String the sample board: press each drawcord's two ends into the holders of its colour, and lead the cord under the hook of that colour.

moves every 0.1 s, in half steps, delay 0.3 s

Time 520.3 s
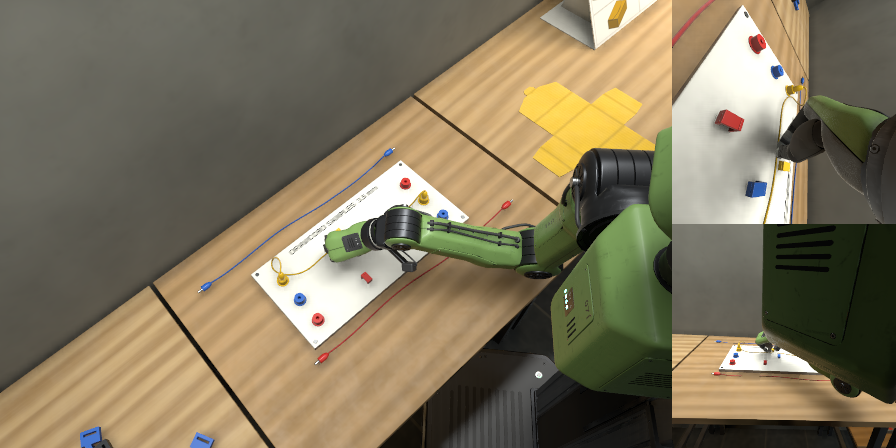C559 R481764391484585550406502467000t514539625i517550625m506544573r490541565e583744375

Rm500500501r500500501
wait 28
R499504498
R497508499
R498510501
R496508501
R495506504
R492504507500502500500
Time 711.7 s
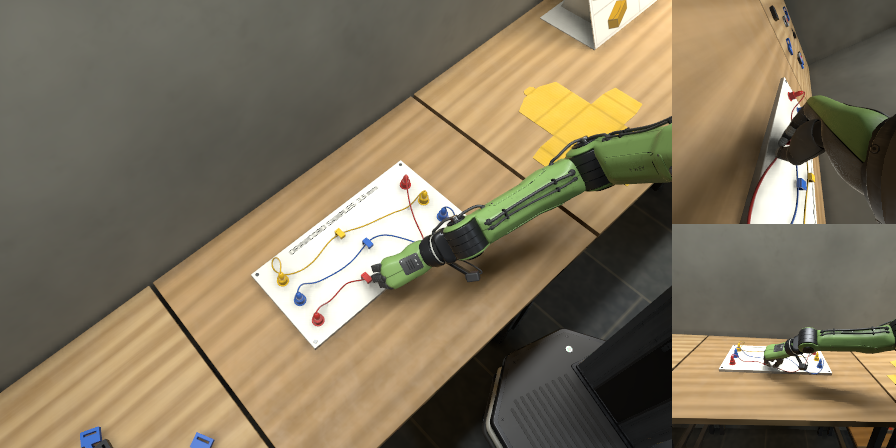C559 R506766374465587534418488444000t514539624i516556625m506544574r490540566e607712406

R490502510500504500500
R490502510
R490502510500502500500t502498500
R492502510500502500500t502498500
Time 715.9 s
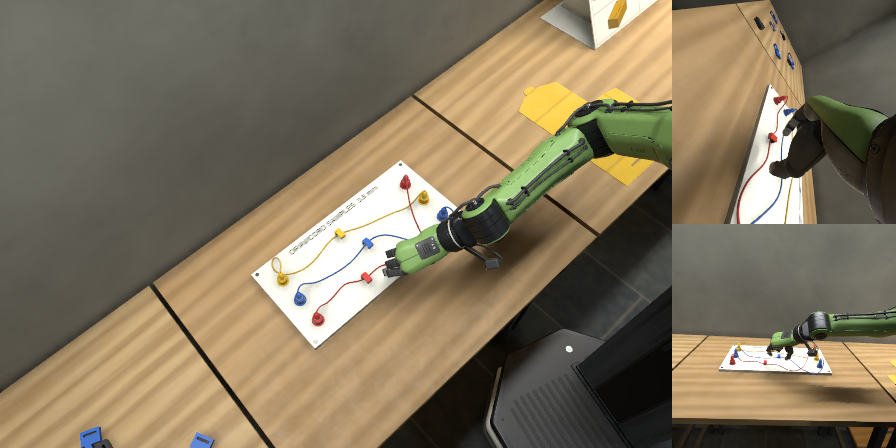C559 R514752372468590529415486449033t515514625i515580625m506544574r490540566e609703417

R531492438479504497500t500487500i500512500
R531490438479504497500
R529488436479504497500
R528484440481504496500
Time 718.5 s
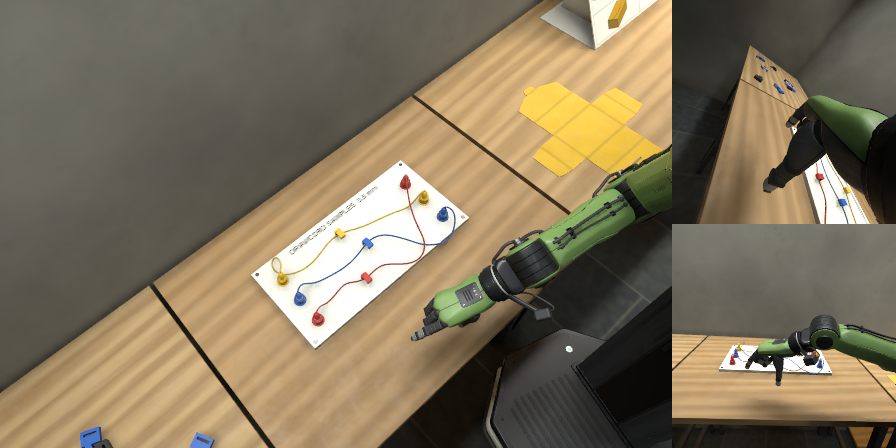C559 R530746337474596493410473465063t515494625i515599625m506544574r490540566e625720392

hold
hold
hold
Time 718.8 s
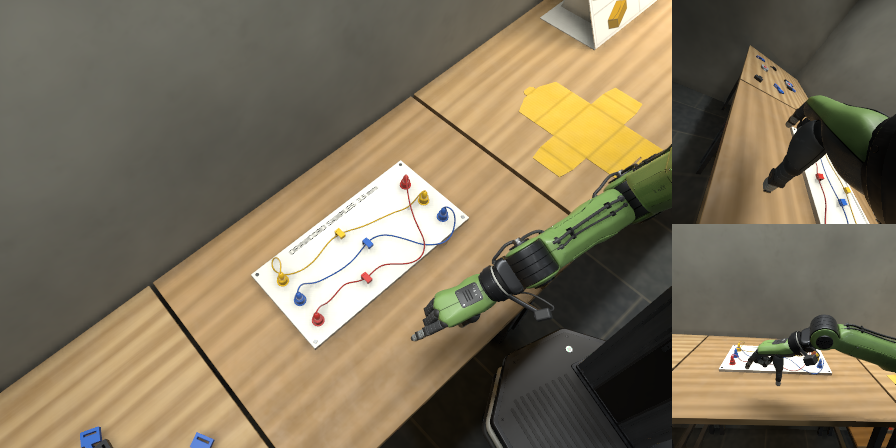C559 R530746337474596493410473465063t515494625i515599625m506544574r490540566e625720392

hold
hold
hold
hold
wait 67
done
